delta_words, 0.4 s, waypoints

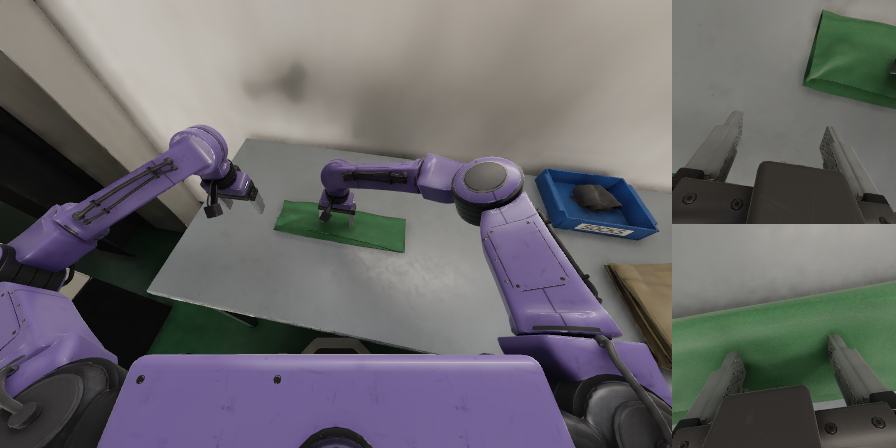R 4 633 425, 0 100 0, 98 0 -20, 86. L -247 481 368, 2 99 14, 99 0 -14, 80. Base. Head 0 57. Camera 1452, 0 84 54, 100 0 0

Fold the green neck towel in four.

R right 1 down 2 close 18 L away 1 tipaway 0 open 1 B500500500
